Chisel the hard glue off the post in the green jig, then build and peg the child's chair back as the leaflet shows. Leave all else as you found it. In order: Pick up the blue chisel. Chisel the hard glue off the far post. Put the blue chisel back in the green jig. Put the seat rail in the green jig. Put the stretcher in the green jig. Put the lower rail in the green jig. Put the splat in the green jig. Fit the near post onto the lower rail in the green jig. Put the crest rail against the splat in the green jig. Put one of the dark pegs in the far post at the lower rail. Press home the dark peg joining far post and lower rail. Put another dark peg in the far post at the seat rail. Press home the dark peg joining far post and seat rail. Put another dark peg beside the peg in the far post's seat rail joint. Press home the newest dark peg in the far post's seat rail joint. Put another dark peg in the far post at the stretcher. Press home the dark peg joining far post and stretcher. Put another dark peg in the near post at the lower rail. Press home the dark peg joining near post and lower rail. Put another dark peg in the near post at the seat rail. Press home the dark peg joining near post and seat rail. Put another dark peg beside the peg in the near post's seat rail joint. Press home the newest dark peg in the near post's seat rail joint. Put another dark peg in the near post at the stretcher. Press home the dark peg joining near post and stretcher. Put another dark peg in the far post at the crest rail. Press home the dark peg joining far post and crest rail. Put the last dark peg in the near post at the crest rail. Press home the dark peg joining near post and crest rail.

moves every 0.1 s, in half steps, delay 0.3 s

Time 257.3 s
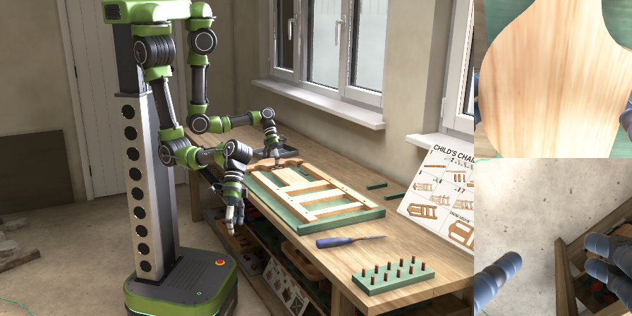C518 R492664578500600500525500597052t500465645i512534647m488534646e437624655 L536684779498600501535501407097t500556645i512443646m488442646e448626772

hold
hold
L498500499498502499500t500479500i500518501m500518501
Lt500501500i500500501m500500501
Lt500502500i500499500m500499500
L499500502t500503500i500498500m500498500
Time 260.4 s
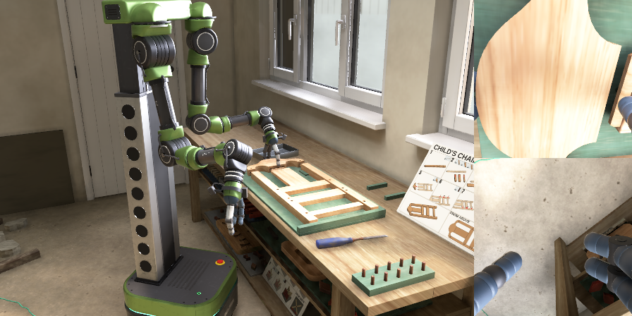C518 R492664578500600500525500597052t500465645i512534647m488534646e437624655 L537680776505598482535482408113t500565646i512435646m488435646e448626771

Li500503501m500502501
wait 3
L499500497m500502500
L499500497500502500500
L499500494500504500500
Li500502500
L501498496
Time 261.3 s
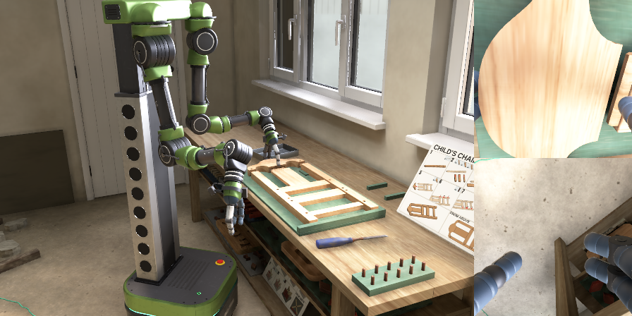C518 R492664578500600500525500597052t500465645i512534647m488534646e437624655 L537680776505598482535482408111t500565646i512436647m488437647e448626771

L501498496498502499500
L502498494i500502500
L502498494
L502498494m500501500
L502498494
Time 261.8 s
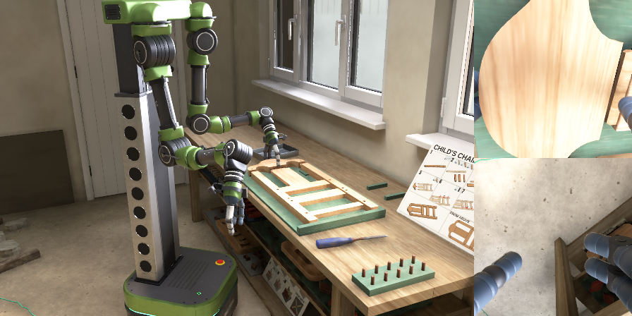C518 R492664578500600500525500597052t500465645i512534647m488534646e437624655 L538680775505598482533482407111t500565646i512437647m488437647e448626771

L502500494m500500501
L502500494
hold
Lm500501500
hold
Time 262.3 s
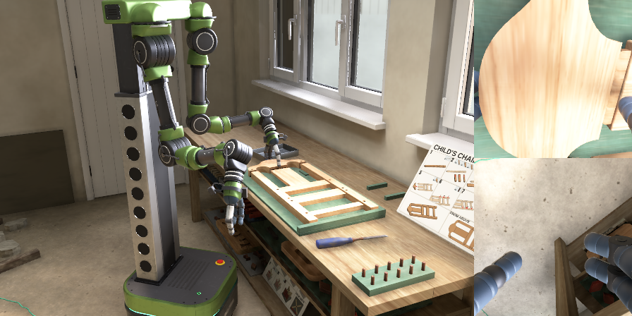C518 R492664578500600500525500597052t500465645i512534647m488534646e437624655 L538680774505598482533481407111t500565646i512437646m488437646e448626771

hold
L499498497
L501498496
L502498494
L502500494
L502500494
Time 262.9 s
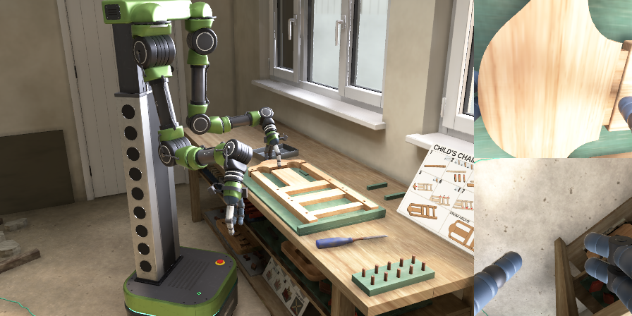C518 R492664578500600500525500597052t500465645i512534647m488534646e437624655 L539680773505598482533481407112t500565646i512436646m488436647e448626771

L502500494
L502500494
L502500494i500503501
L502500494
L501500496
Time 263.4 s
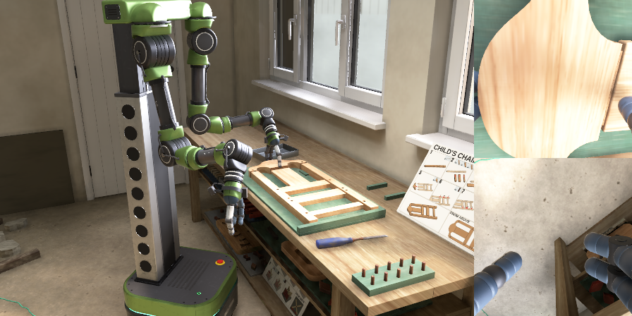C518 R492664578500600500525500597052t500465645i512534647m488534646e437624655 L539680772505598482533481407112t500565646i512436646m488436647e448626772

L499500497
Lm500502500
L498500499
hold
hold
Lm500501500
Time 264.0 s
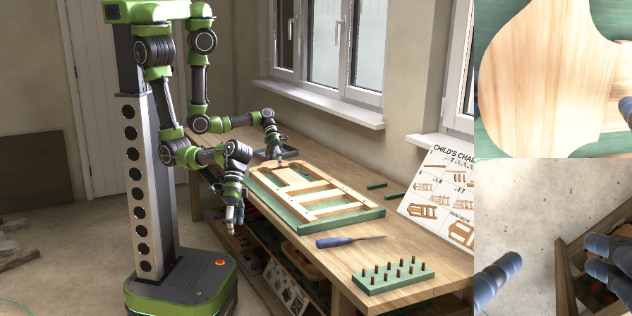C518 R492664578500600500525500597052t500465645i512534647m488534646e437624655 L539681771505598482533481407111t500565646i512436647m488436647e448626772

Li500502501
hold
L499498497
L501498496
L502498494
L503500492
L503500492i500502500m500501500
L503498492m500500501
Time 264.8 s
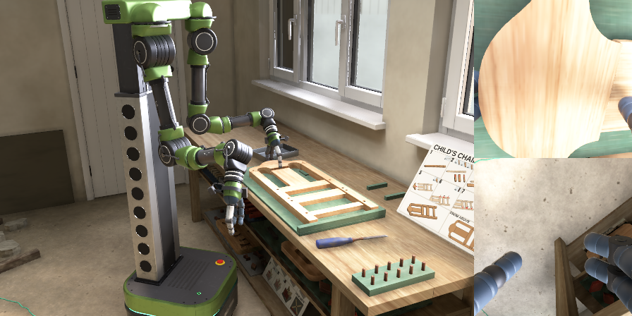C518 R492664578500600500525500597052t500465645i512534647m488534646e437624655 L540680770505598482533481407111t500565646i512437647m488437646e448626772

L502498494m500501501
L502498494
Li500505501
Li500506501m500504501
Li500506501
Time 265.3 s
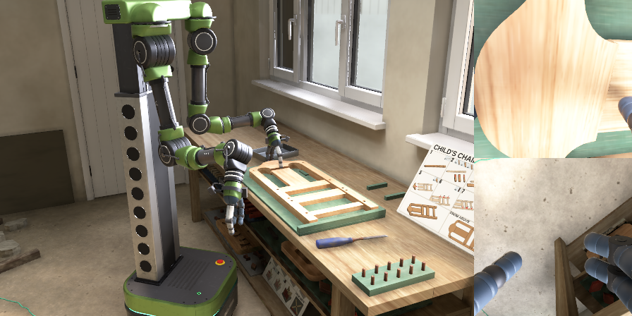C518 R492664578500600500525500597052t500465645i512534647m488534646e437624655 L540680769505598482533482407114t500565646i512434646m488434646e448626772

Lm500505501
Li500507502
Li500508502m500506501
hold
L499498497m500506501
L501498496
L502498494
L503498492i500508502
L502500489
L502500489i500509502m500507502
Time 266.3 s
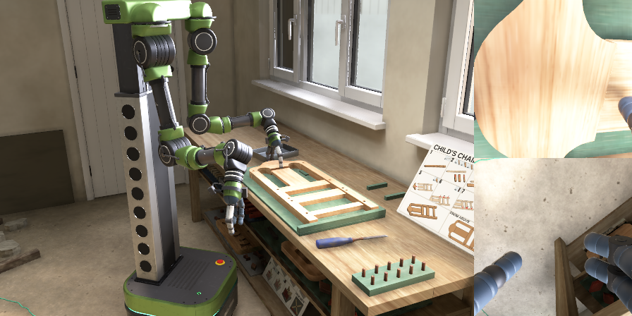C518 R492664578500600500525500597052t500465645i512534647m488534646e437624655 L540680768505598482533482407113t500565646i512435646m488435646e448626772

Li500510502m500509502
L503500492i500512502
Li500513502m500511502
Li500514502m500512502
Li500515503m500513503
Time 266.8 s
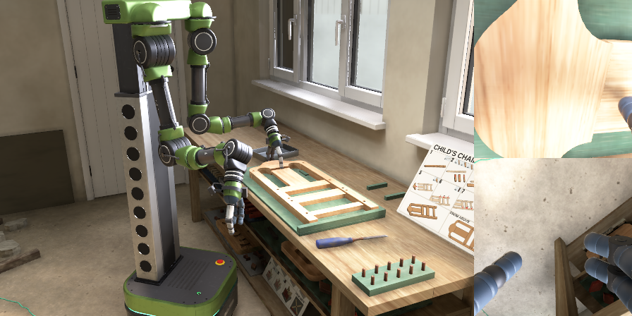C518 R492664578500600500525500597052t500465645i512534647m488534646e437624655 L541681767505598483533482407116t500565646i512432646m488432646e448626772

Li500516503m500514503
Li500517503m500515503
Lm500516503
L499496497i500518504m500517503
L496494507i500519504
L492486516i500519504m500518503
L490470520i500518503
L488450518500500500500
L489436517500498500500i500511501
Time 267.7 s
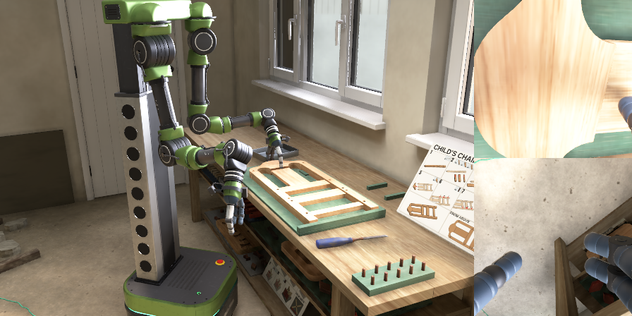C518 R492664578500600500525500597052t500465645i512534647m488534646e437624655 L540680768505598482533482407112t500565646i512436647m488436646e448626772

L486434522502492501500i500508501m500506501
L477444535505484503500i500497500m500495500
L466458552508476505500i500488498m500489499
L457472563510470507500i500487498m500489498
L453480568510468507500i500491498
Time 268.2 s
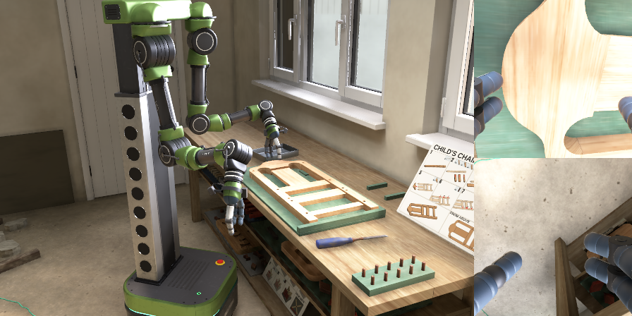C518 R492664578500600500525500597052t500465645i512534647m488534646e437624655 L538670772505598483535482408098t500565646i512450649m488449648e448626771

L453482565510466507500m500496499
L455482566512466508500
L455484566512466508500
L457486565513466506500
L458488561511468505500
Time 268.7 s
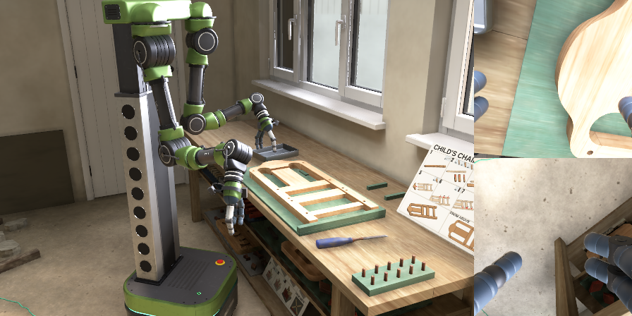C518 R492664578500600500525500597052t500465645i512534647m488534646e437624655 L530665784504599489553489416110t500565646i512437647m488438647e443625767

L462488554510472507500
L468488546508476505500
L475492531507482504500
L485496519
L493498507
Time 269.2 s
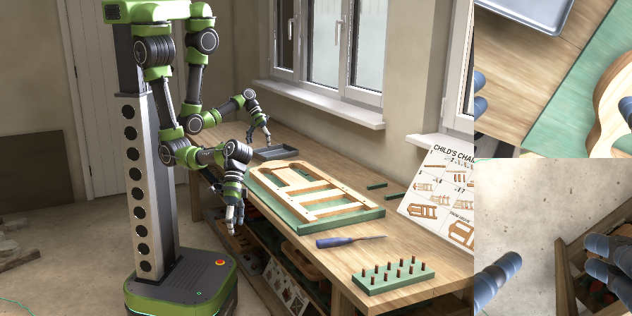C518 R492664578500600500525500597052t500465645i512534647m488534646e437624655 L521661798501600498573498432111t500565646i512437647m488437647e440624762

hold
hold
hold
B501498503
B502493511
B503487521
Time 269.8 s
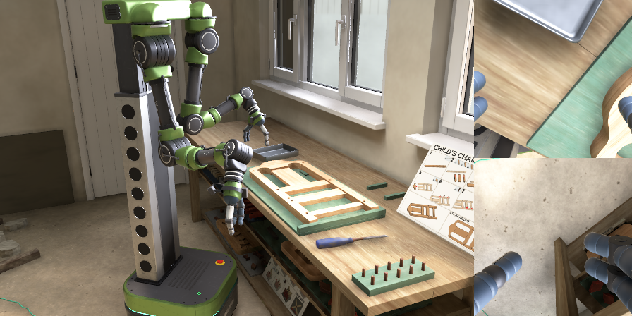C518 R492664578500600500525500597052t500465645i512534647m488534646e437624655 L518661801500600501577501436111t500565646i512437647m488437647e439624760

B504481531
B505476540
B507471549
B508466557
B510462564
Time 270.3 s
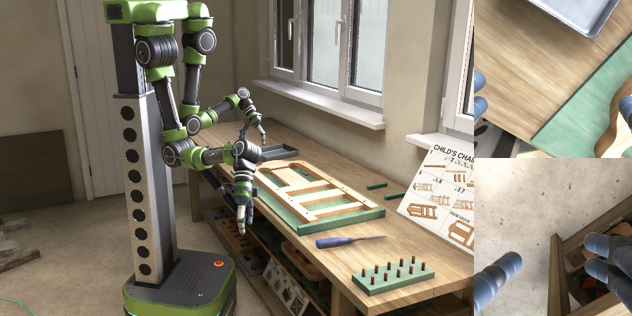C518 R500664578500600500520500598052t500465645i512534647m488534646e441624651 L514661802499600500581501441111t500565646i512437647m488437647e437624756

B511459569
B512457574
B512455578
B513453581
B513452582
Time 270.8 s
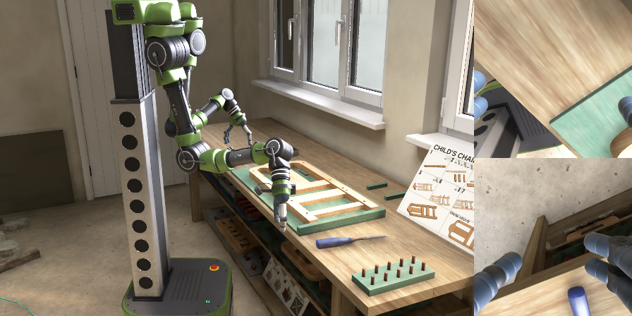C518 R534664580500600500495500600052t500465645i512534647m488534646e456624638 L493661801499600500593501462111t500565646i512437647m488437647e430624740

B513451583
B513452582
B513453579
B512456576
R499498502 B511458572
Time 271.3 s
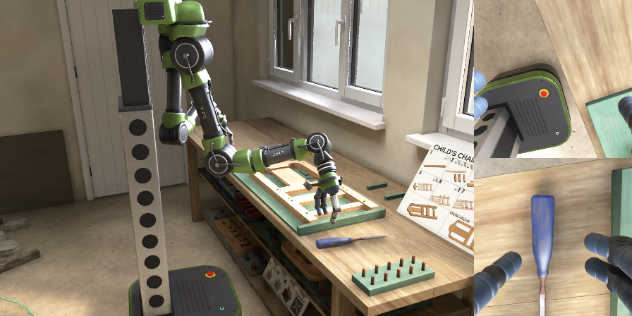C518 R574664594500600500466500594052t500465645i512534647m488534646e482624627 L468661793499600500600501491111t500565646i512437647m488437647e427624716

B510462566
B509465559
B508470551
B506474543
B504480535
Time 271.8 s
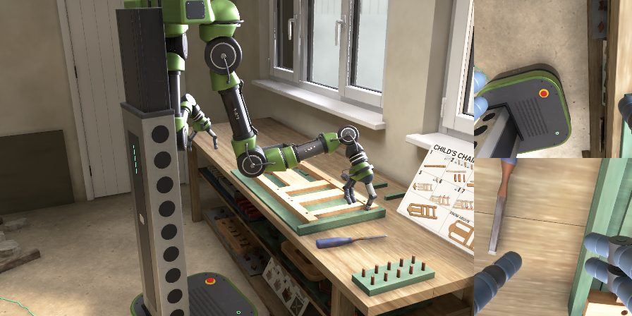C518 R604664616500600500442500581052t500465645i512534647m488534646e507624623 L450661780499600500598501518111t500565646i512437647m488437647e430624694

B503485526
B502491515
hold
hold
hold
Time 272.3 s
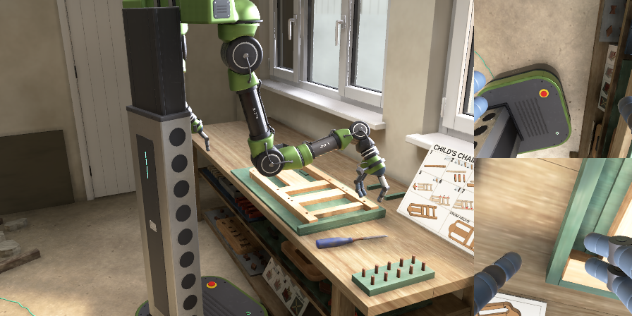C518 R617664630500600500432500573052t500465645i512534647m488534646e521624624 L442661771499600500595501531111t500565646i512437647m488437647e435624683

hold
hold
hold
Rt500497501i500503501m500502501
Rt500487503i500513503m500513503
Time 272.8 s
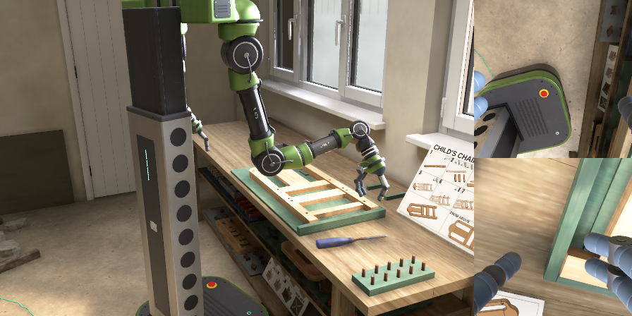C518 R617664630500600500431500573052t500465645i512534647m488534646e522624624 L442661771499600500595501531111t500565646i512437647m488437647e435624682

Rt500474503i500523502m500522502
Rt500467500i500533500m500533500
Rt500476498i500525498m500525498
Rt500484497i500518497m500519497
Rt500492498
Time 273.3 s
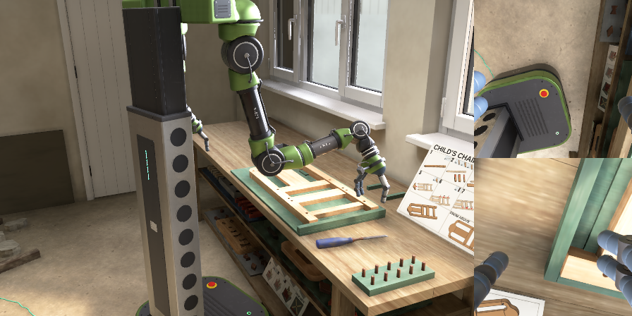C518 R617664630500600500431500573086t500447649i512550650m488550649e522624624 L442661771499600500595501531111t500565646i512437647m488437647e435624682

hold
Rt500499500i500501500m500500499
R499498490500502500500t500509500i500491500m500491500
R502500475500508500500t500512500i500489500m500488500
R506500454500514500500t500511499i500490499m500488500
R510500437500518500500t500510499i500491499m500489500
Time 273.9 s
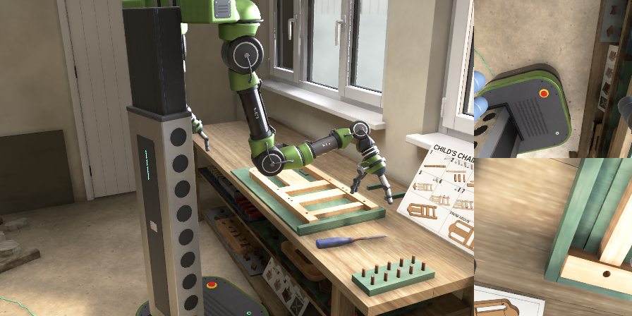C518 R617664630500600500431500573126t500425646i512573647m488573647e522624624 L442661771499600500595501531111t500565646i512437647m488437647e435624682

R511500421500524500500t500511500i500490500m500489500
R510500411500526500500t500512500i500488500m500489500
R513502403500530500500t500512500i500488500m500489500
R514504402500530500500t500511500i500489500m500489500
R516506403498530499500t500512500i500488500m500488500
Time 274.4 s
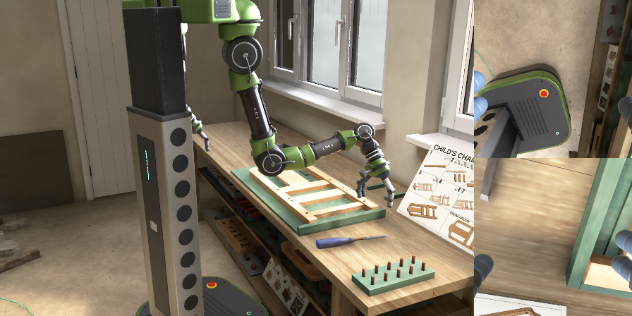C518 R619664621500600500439499579097t500442646i512557647m488556647e524624623 L442661771499600500595501531111t500565646i512437647m488437647e435624682

R514504402498530499500t500512500i500488500m500488500
R513502403498530499500t500512500i500488500m500488500
R511500402500530500500t500512500i500488500m500488500
R511500402498530499500t500512500i500488500m500488500
R512500401498530499500t500512500i500488500m500488500
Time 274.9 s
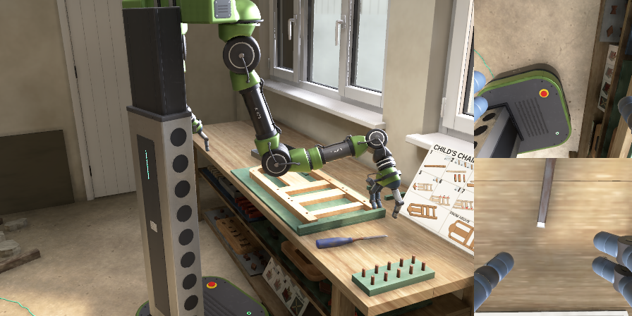C518 R622665602500600501455499589066t500458646i512542647m488541647e529623619 L442661771499600500595501531111t500565646i512437647m488437647e435624682

R514502399498530499500t500505499i500496499m500496499
R514502399500532500500t500516494i500487496m500487496
R512506401500530500500t500504499i500497499m500496499
R511512402499530502500t500514495i500489497m500489497
R508520407497526501500t500495503i500502502m500503502
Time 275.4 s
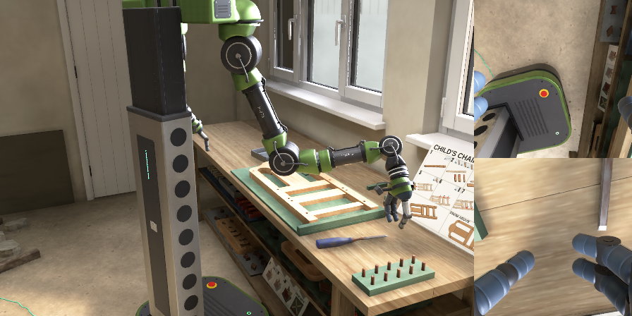C518 R625666580500600501478499598030t500476646i512524647m488523647e537620613 L442661771499600500595501531111t500565646i512437647m488437647e435624682

R506526413498522499500t500505499i500495499m500496499
R502526427498518499500t500492503i500504502m500505502
R502522442498514499500
R499514461498510499500
R499506480t500497501
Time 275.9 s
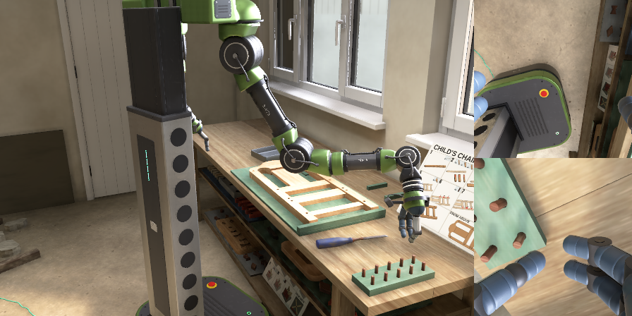C518 R628669561499600501497499600014t500485643i512517645m488516645e546614605 L442661771499600500595501531111t500565646i512437647m488437647e435624682

hold
hold
hold
hold
hold
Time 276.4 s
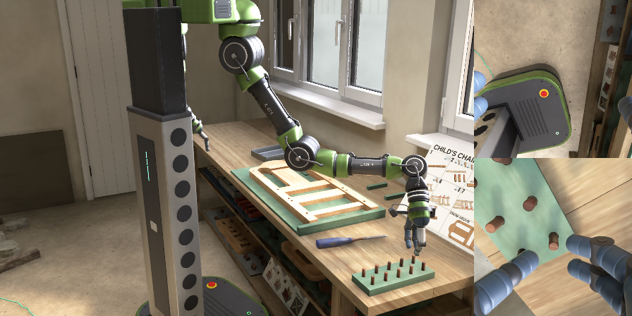C518 R628673551500600500505500600023t500479645i512519646m488519646e549612601 L442661771499600500595501531111t500565646i512437647m488437647e435624682

hold
R496496502
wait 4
R497502501
R494508501
R496514499
R497520498
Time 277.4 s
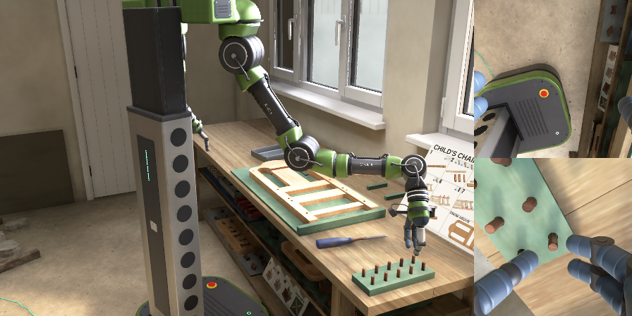C518 R628673552500600500505500600023t500479645i512519646m488519646e549612601 L442661771499600500595501531111t500565646i512437647m488437647e435624682

R498522496
R498522496
R498520496
R499516497
hold
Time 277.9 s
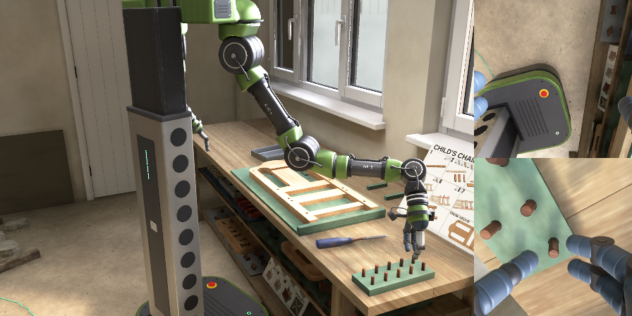C518 R628676551500600500505500600023t500479645i512519646m488519646e549612601 L442661771499600500595501531111t500565646i512437647m488437647e435624682

hold
hold
hold
Rt500505500i500496500m500496500
R497498501
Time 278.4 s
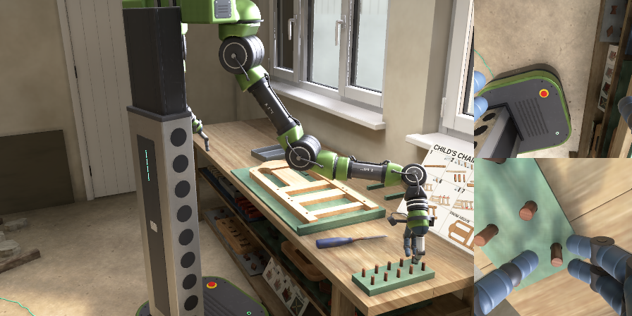C518 R628680551500600500505500600023t500479645i512519646m488519646e550611600 L442661771499600500595501531111t500565646i512437647m488437647e435624682

Rt500505500i500496500m500495500
Rt500505500i500496500m500495500
Rt500505500i500496500m500495500
Rt500505500i500496500m500495500
Rt500505500i500495500m500495500
Rt500505500i500496500m500495500
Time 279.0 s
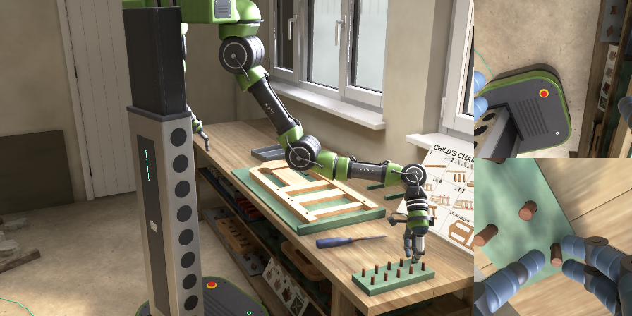C518 R628680551500600500505500600011t500485645i512515646m488514646e550611601 L442661771499600500595501531111t500565646i512437647m488437647e435624682

Rt500505500i500495500m500495500
Rt500504500i500495500m500495500
Rt500499500i500495500
Rt500503499i500498499m500498499
Rt500506497i500497498m500497498
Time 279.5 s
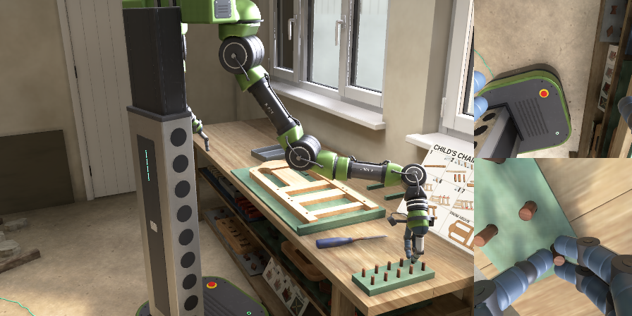C518 R628680551500600500505500600000t500492646i512509647m488507647e550611601 L442661771499600500595501531111t500565646i512437647m488437647e435624682

Rt500510496i500495497m500495497
Rt500508496
Rt500507497i500495498m500495498
hold
Rt500500499i500500499m500501500
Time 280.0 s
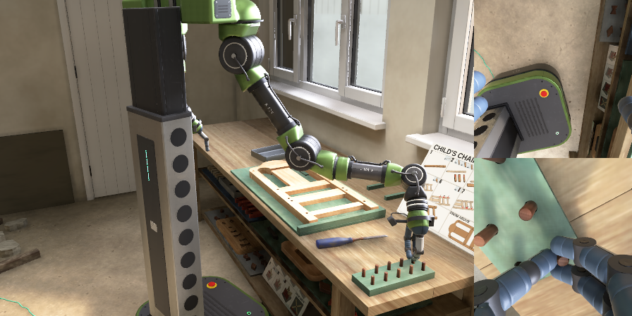C518 R628680551500600500505500600000t500495644i512506646m488504645e550611601 L442661771499600500595501531111t500565646i512437647m488437647e435624682

Rt500490501i500509501m500511501
Rt500484501i500514501m500516501
Rt500485501i500515501m500517501
Ri500512501m500515502
Ri500505501m500506501
Ri500501500m500501500
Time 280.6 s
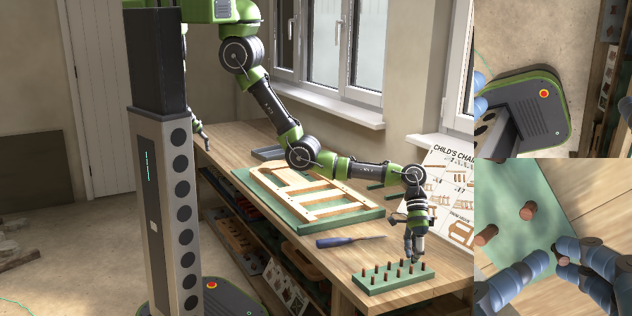C518 R628680551500600500505500600011t500485645i512514646m488512646e550611601 L442661771499600500595501531111t500565646i512437647m488437647e435624682

Ri500499500
hold
Rm500499500
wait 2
R496498502
R493498503
R492498505
R491498503
hold
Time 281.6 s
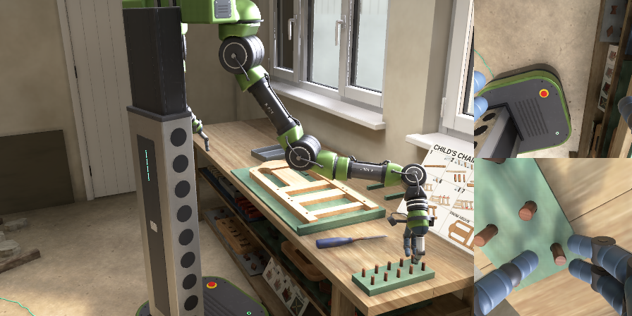C518 R628680551500600500505500600024t500479645i512520647m488520646e550611601 L442661771499600500595501531111t500565646i512437647m488437647e435624682

R493496503
R493496503
hold
hold
hold
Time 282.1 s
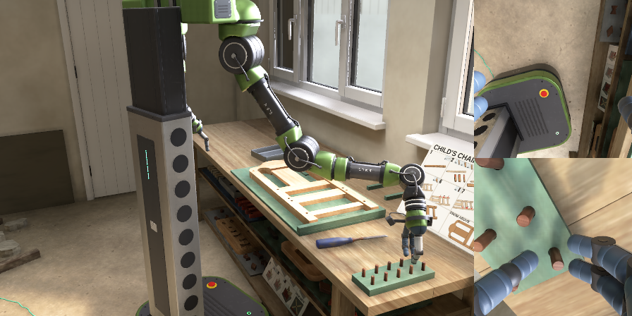C518 R627680551500600500505500600024t500479645i512520647m488520646e549612601 L442661771499600500595501531111t500565646i512437647m488437647e435624682

Rt500503501m500497501
hold
Rt500503501m500496500
Rt500505500m500495499
Rt500505500m500495499
Rt500506499m500495499
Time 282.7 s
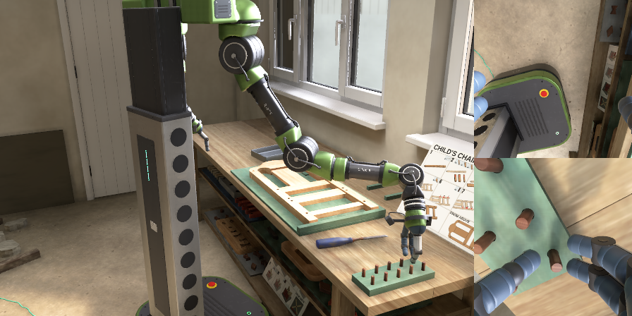C518 R626680552500600500505500600021t500481646i512520647m488518647e548613601 L442661771499600500595501531111t500565646i512437647m488437647e435624682

Rt500506499m500495499
Rt500506499m500495499
Rt500506499m500495499
Rt500506498m500495499
Rt500507497
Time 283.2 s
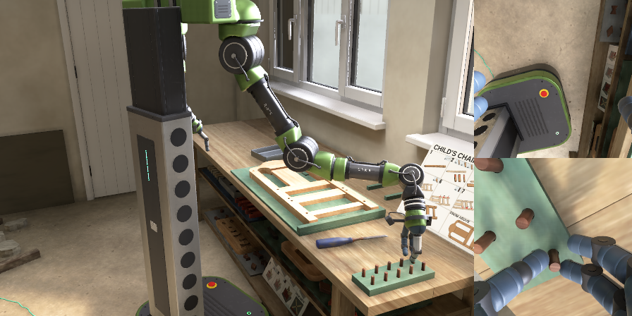C518 R627680552500600500505500600010t500489645i512520647m488511646e548613601 L442661771499600500595501531111t500565646i512437647m488437647e435624682

Rt500508496m500493497
Rt500508496
Rt500508496m500493497
R497496498t500507497
R498494496
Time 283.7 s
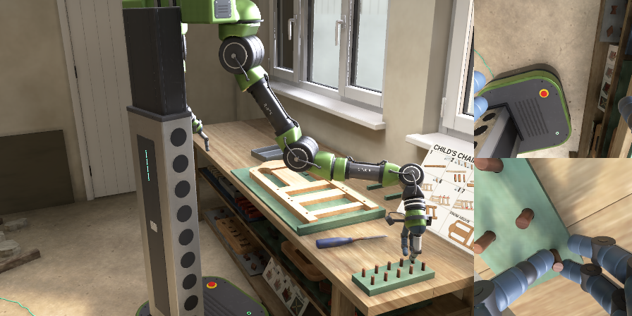C518 R627680552500600500505500600006t500492644i512520647m488512647e548613601 L442661771499600500595501531111t500565646i512437647m488437647e435624682

R497488493
R496482495
R497476498
R497472501
R497470501
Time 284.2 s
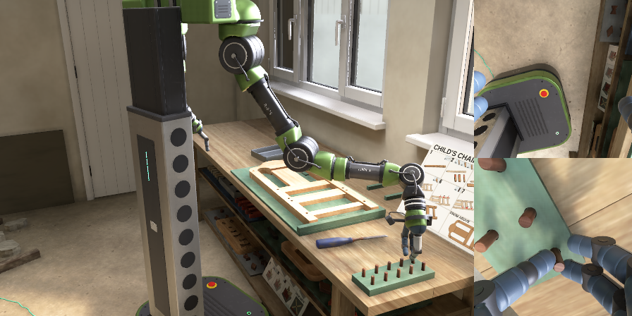C518 R627679551500600500505500600006t500493644i512520647m488513647e548612601 L442661771499600500595501531111t500565646i512437647m488437647e435624682

R497470501
R497472501
R497472501
R497476501
R497480501
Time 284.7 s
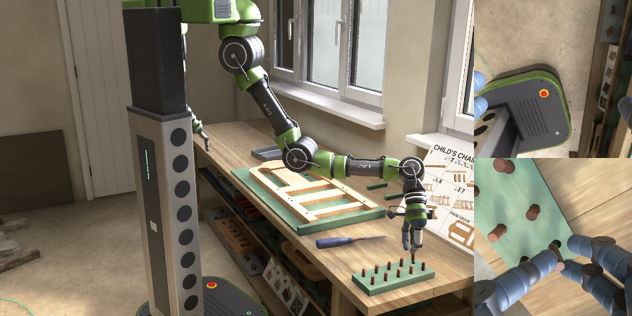C518 R626674551500600500505500600004t500495643i512520647m488512646e548613601 L442661771499600500595501531111t500565646i512437647m488437647e435624682

R497484501
hold
hold
hold
hold
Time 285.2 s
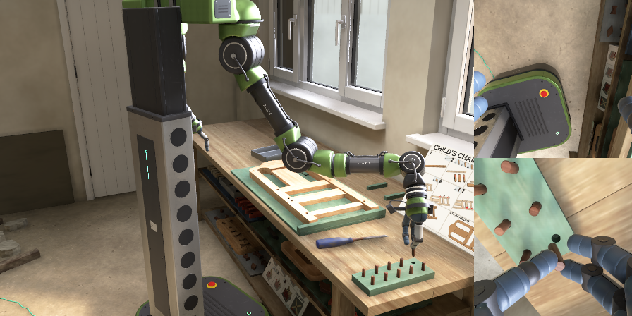C518 R626670551500600500505500600004t500495643i512520647m488512646e547613601 L442661771499600500595501531111t500565646i512437647m488437647e435624682

R496490514504496501500
R495482530511492502500
R490474551517486504500
R488470566520480506500
R487472585518476505500
R486478601517472504500
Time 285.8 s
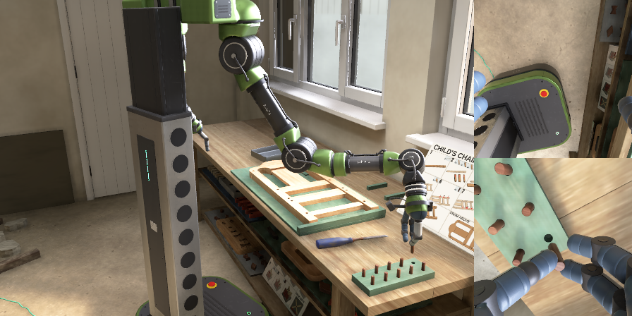C518 R626668554499600503503497600004t500495643i512520647m488512646e547613602 L442661771499600500595501531111t500565646i512437647m488437647e435624682

R481486617511468502500
R477494623506466502500
R476496625502466501500
R477496626502468501500
R474494627503468499500
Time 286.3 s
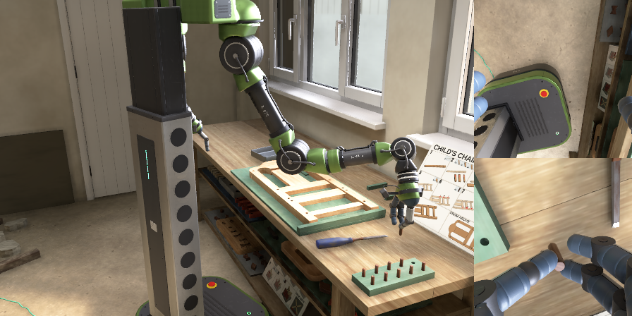C518 R623664574494599513484486598004t500495643i512520647m488512646e543617607 L442661771499600500595501531111t500565646i512437647m488437647e435624682

R472496627503466499500
R470498626503466499500
R468500625502466501500
R469498623500466500500
R473498621500466500500
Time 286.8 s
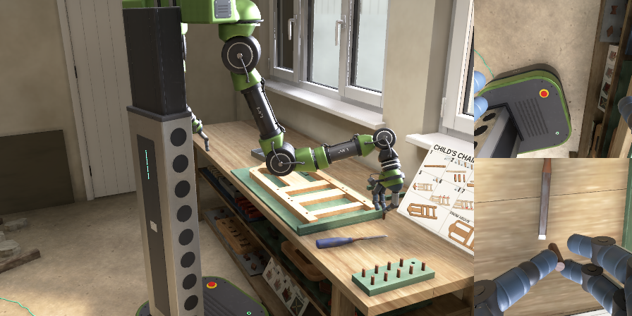C518 R618663601491599512461485591004t500495643i512520647m488512646e533621616 L442661771499600500595501531111t500565646i512437647m488437647e435624682

R475498622502466501500
R477498623502468501500
R477500626502468501500
R477500626503466499500
R474498627503466499500
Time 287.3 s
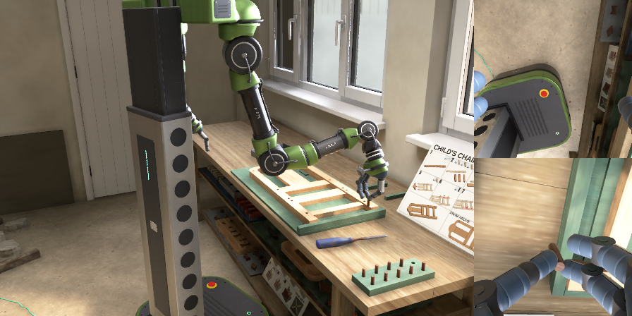C518 R613663627488599509439485578004t500495643i512520647m488512646e526624623 L442661771499600500595501531111t500565646i512437647m488437647e435624682

R472498627503466499500
R472498627500466500500
R472500627500466500500
R473498626502466501500
R474496624503468499500
